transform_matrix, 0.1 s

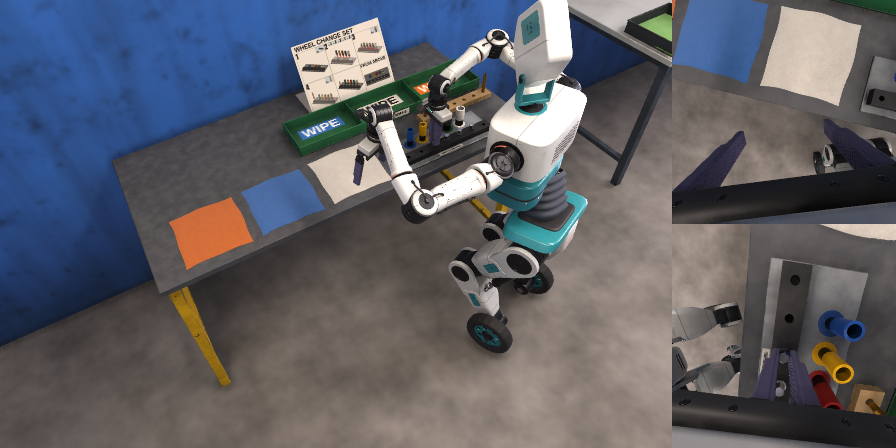R 401 23 880, 0 0 -100, 93 -38 0, 16. L 414 410 1019, 21 0 -98, 0 -100 0, 128. Base. Camera -424 1416 2264, 47 -46 -76, -76 -64 -8
right matrix: 0.377 0.926 0.004 0.401 0.926 -0.377 0.001 0.023 0.002 0.004 -1.000 0.880; gripper: 0.016
left matrix: 0.978 0.001 0.206 0.414 0.002 -1.000 -0.001 0.410 0.206 0.001 -0.978 1.019; gripper: 0.128
base: 0.000 0.000 0.000

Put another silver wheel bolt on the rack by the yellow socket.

right gripper: 0.033
left matrix: 0.978 0.001 0.207 0.414 0.002 -1.000 -0.001 0.410 0.207 0.001 -0.978 1.019
